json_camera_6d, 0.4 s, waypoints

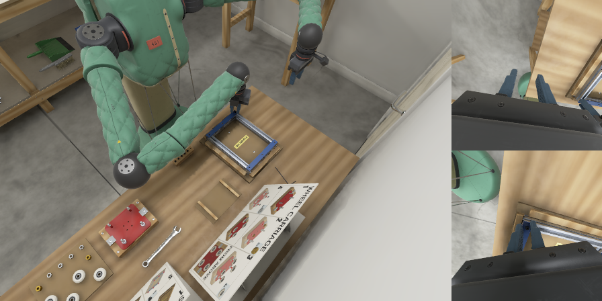R 41 -176 1141, -2 50 87, 97 20 -10, 16. L 300 -310 1128, -2 49 87, -68 63 -37, 40. Base. Camera 974, 2 -49 -87
{"right": {"position": [0.041, -0.176, 1.141], "rotation": [0.226, -0.844, 0.487, 0.974, 0.203, -0.099], "gripper": 0.016}, "left": {"position": [0.300, -0.310, 1.128], "rotation": [0.733, 0.600, -0.321, -0.680, 0.631, -0.373], "gripper": 0.040}, "base": [0.000, 0.000, 0.000]}

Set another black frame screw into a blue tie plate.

{"right": {"position": [0.033, -0.177, 1.124], "rotation": [0.226, -0.844, 0.487, 0.974, 0.203, -0.099], "gripper": 0.016}, "left": {"position": [0.300, -0.310, 1.128], "rotation": [0.733, 0.600, -0.321, -0.680, 0.631, -0.374], "gripper": 0.040}, "base": [0.000, 0.000, 0.000]}
